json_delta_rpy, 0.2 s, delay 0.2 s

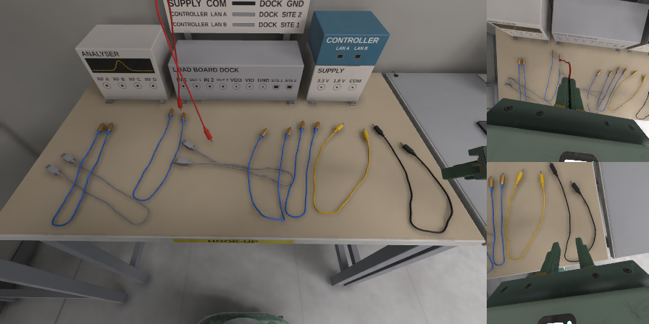R 379 -398 131, 40 1 -92, 0 -100 -1, 30. L 587 136 357, 31 1 -95, -12 -99 -5, 2. Base. Head 0 54. Camera 153 0 472, 59 0 -80, 0 -100 0

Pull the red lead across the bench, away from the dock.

{"left": {"grip": 0.00}}
